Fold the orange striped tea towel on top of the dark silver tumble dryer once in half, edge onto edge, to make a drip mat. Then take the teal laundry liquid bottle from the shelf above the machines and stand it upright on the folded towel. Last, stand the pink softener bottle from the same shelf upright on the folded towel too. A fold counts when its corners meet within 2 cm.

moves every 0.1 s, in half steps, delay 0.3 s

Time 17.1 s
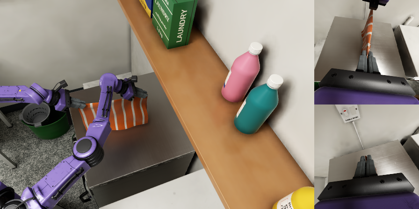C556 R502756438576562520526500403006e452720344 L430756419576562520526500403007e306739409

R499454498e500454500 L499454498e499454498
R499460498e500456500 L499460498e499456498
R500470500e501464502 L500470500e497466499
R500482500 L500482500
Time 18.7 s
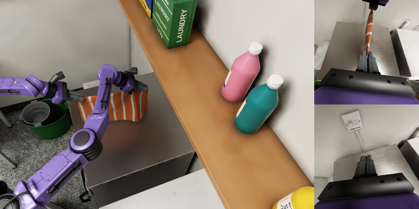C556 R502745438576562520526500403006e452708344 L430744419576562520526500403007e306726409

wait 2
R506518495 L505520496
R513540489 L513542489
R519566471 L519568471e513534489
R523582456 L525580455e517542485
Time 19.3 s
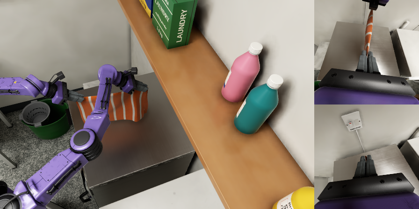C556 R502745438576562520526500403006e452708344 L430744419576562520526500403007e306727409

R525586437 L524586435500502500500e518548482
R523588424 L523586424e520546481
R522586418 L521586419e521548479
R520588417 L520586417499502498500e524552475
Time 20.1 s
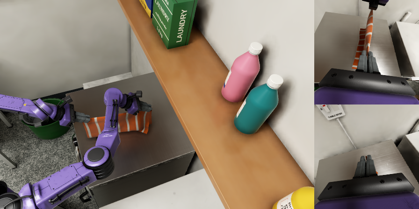C556 R509770421576561520526500403006e466716327 L437769401576562519525500403007e313741403

R520586417 L520586417e530550457
R520588417 L521586419500504500500e529550455
R521588419 L521586419e529548450
R521586419 L519586420e530548448
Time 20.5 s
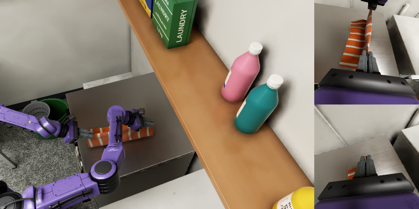C556 R513784407576562520526500403006e471720317 L441784388577562518523500403007e318749397

R521580423 L518580422500502500500e529542446
R518572427 L516572428e527538449
R515556439 L514556438e523530456
R511542450 L511542450e520522464
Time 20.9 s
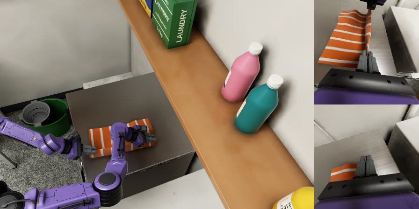C556 R516797396576562520526500403006e473724310 L444796376577562517522500402007e321755391

R507524468 L507524468e513512476
R505512482500500500506 L503512483500500500506e506506486
R503504492 L500502491
R502500495500500500514 L500500496500500500519
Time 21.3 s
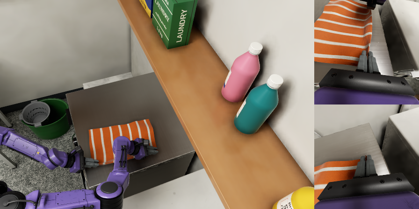C556 R519808384576562520526500403006e474727303 L447808364577562516521500402007e326761382

R500498496 L500498496
R501498493 L503498492
R506498479 L506500479
R509496464 L510498466
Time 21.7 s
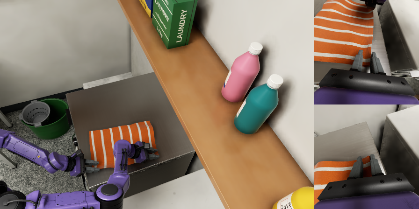C556 R519809382576562520526500403026e474727302 L447808363577562516521500402026e327762381

R510482457 L509482460
R509462463500500500514 L509458463500500500515e513500489
R505432482 L504432480e507492505
R499414503500500500521 L498414501500500500526e502484517
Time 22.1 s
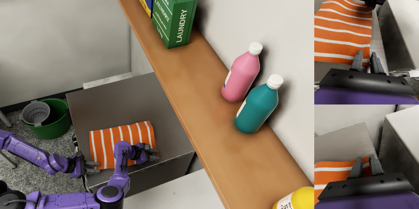C556 R520809380576562520526500403026e475726300 L448809360577562516521500402026e328762380

R495414518 L496414515e499478525
R494430521 L494428521e496480524
R496456515 L496456515
hold
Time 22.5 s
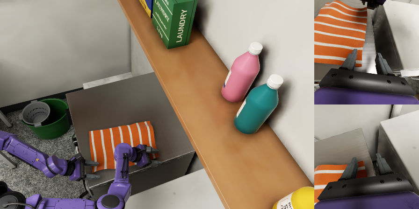C556 R521798376576562521526501403060e476721292 L449798356577562516521500402060e329760381

hold
hold
hold
hold
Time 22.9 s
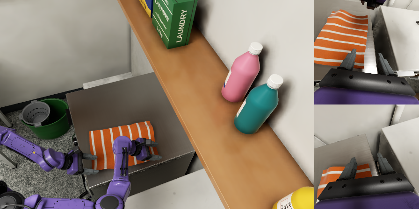C556 R520791378576562520526500403060e476720291 L449790359577562516521500402060e329758383

hold
L500500500
R499498498
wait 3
R498498501
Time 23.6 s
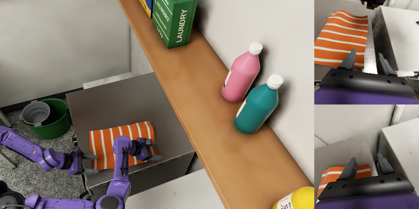C556 R520791378576562520526500403060e476720291 L449790359577562516521500402060e329758383

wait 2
R498520505500500500491 L499520503500500500491
R498542510500500500484 L500542504500500500484
R500566513 L499564507e493516490
R499572516 L501572506e493518486
R499570512 L500570504e494520483
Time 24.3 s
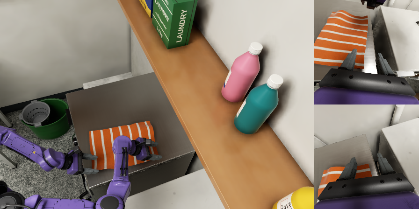C556 R520791378576562520526500403045e476720293 L449792359577562516521500402044e329758382

R496560506 L499560503e496514487
R496550502 L497550504e497512488
R498540501500500500489 L497542504500500500490
R498528505 L498528505
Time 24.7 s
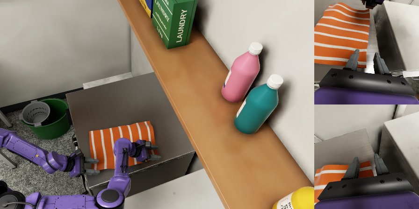C556 R520803381576562520526500403044e475724299 L449803360577562516521500402044e328761380

R498514510500500500487 L497516508500500500481
R496504511 L496504511
R494500512500500500490 L495500513500500500491
R494498512500500500491 L495498513
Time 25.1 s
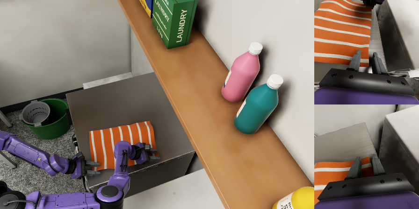C556 R520810381576562520525500403024e474727302 L449809360577562516521500402024e328762379

R497500512500500500493 L496500511500500500493
R499500512500500500493 L496500511
R498500510500500500492 L496500511500500500497
R497500508 L498500510
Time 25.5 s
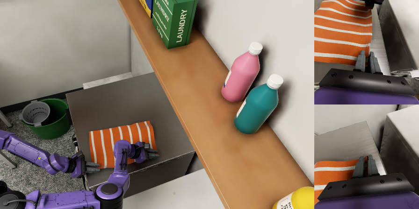C556 R519810383576562520525500403014e474727304 L448810362577562516521500402006e327762380

R497500508500500500495 L497500508
R497500508 L498500505
L498500505
hold
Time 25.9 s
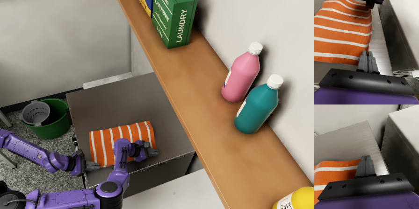C556 R519810385576562520525500403002e473727305 L447810364577562516521500402006e326761381

hold
hold
R497480508 L497478508e495498509
R494456516 L494454516e492490520
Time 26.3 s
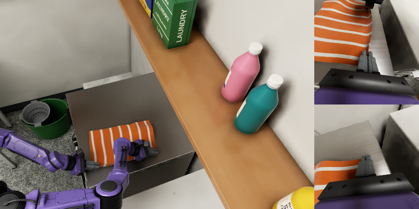C556 R519810385576562520525500403002e473727306 L447810365577562516521500402006e326761382

R492426529 L493426526e487478533
R490408534 L490410534e486468540
R487400542 L488400539e485462543
R485398547 L485398547e483460544
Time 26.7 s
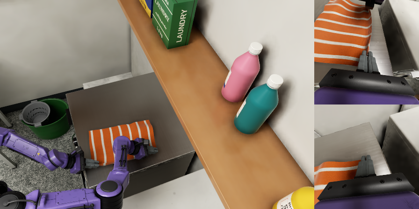C556 R518804387576562520525500403002e474725305 L447804367577562516521500402006e325760384

R480402559500498500500 L482402555500498500500e479460544
R476406569 L478406564500496500500e475458545
R471410578 L474410570500494500500e472458543
R469412582499498498500 L471414574500494500500e471458541
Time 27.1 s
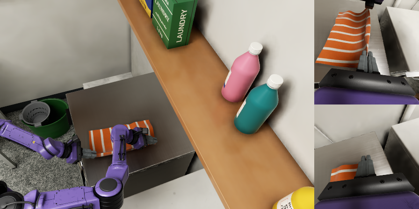C556 R516790394576562520525500403002e474721306 L445790373577562516521500402006e323755389

R468414585499496498500 L470416577500494500500e469460537
R468414585 L470416577500494500500e471456536
R468414585500496500500 L470414577500492500500e472456534
R468414585500496500500 L472414576e473454531
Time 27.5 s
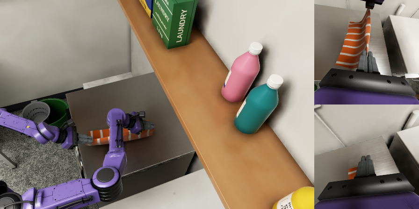C556 R511773408576562521527500404002e471715316 L440773386576562519524500403006e317747398

R468416585 L470416577500492500500e473458527
R466422585502496499500 L470420577e472458525
R464430586502496499500 L469430577500494500500e470464521
R461442585502494499500 L467442578502494499500e469468519
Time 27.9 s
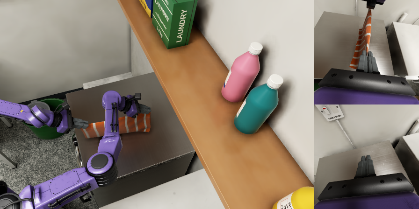C556 R506759422575562522529500404002e466710327 L435759398576562522528500404006e312740404

R460456586500494500500 L463458576500492500500e466476517
R457470585500494500500 L462470572e464486513
R455482582500494500500 L460484568500494500500
R456490579 L461490566500494500500
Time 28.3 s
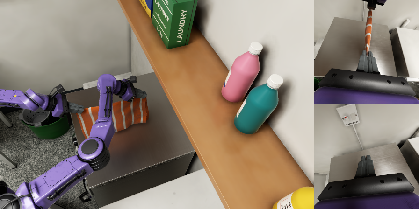C556 R500749436575562525531500405002e457708339 L430749411575561525531500405006e307734407

R461494570502494499500 L465496557
R467496556 L472498547500496500500
R481500534 L481500529
hold
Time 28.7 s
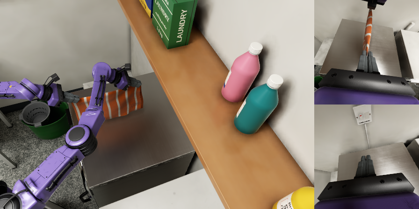C556 R493747448574562526533500406002e447709348 L424747421574562527534500406005e302733408

hold
hold
L502500499
hold
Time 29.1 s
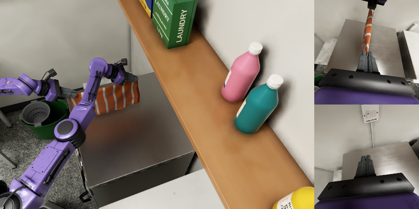C556 R490747454574562528535500406002e435712356 L421747426574561527535500406005e298732409

hold
hold
hold
hold
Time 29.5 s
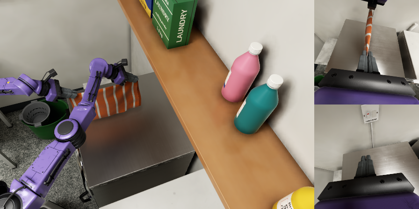C556 R490747454574562528535500406002e435712355 L421747426574562528535500406005e298732409

hold
hold
hold
hold
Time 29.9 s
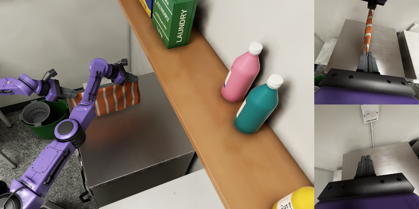C556 R490747454574562528535500406002e435712355 L421747426574562528535500406005e298732409

hold
hold
hold
hold
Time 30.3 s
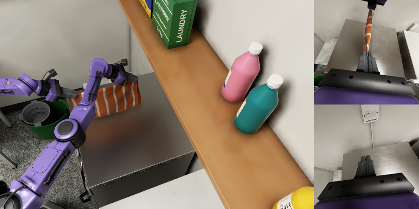C556 R490747454574561528535500406002e435712355 L421747426574562528535500406005e298732409

hold
hold
hold
hold
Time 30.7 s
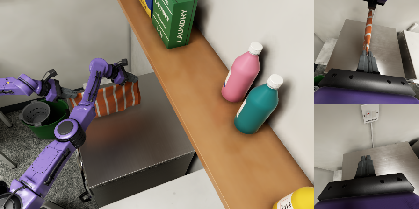C556 R490747454574561528535500406002e435712355 L421747426574562528535500406005e298732409

hold
hold
hold
hold
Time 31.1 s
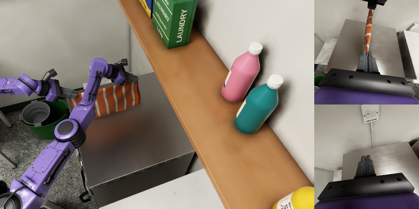C556 R490747454574562528535500406002e435712355 L421747426574562528535500406005e298732409

hold
hold
hold
hold
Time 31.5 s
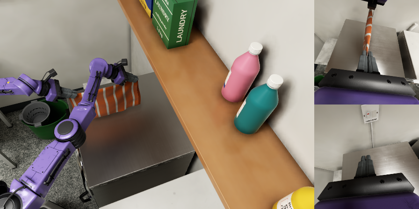C556 R490747454574562528535500406002e435712355 L421747426574562528535500406005e298732409

R499502498 L501502497e505508497
R505518487 L505518487e505516496
R511536472 L510536471e512524492
R522550449 L519548448e515528490
R529554428 L529552428e524532486
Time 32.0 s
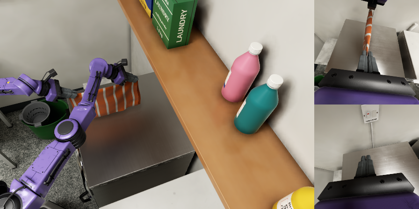C556 R490747453574561528535500406002e436712355 L421747425574562527535500406005e299733409

R535550412 L536548414e534530483
R536546405 L537546407e538530482
R535546403498500501500 L536546405500502500500e541528480
R536548405 L534550406500504500500e542530477
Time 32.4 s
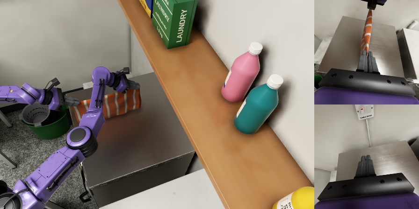C556 R494755444574561528535500406002e451712345 L425755416574562528535500406005e302738407

R535556407 L534556410e542534473
R536566409 L534566410500506500500e541538469
R535578412 L535576412500506500500e537542466
R534586415 L533586413500508500500e534542466
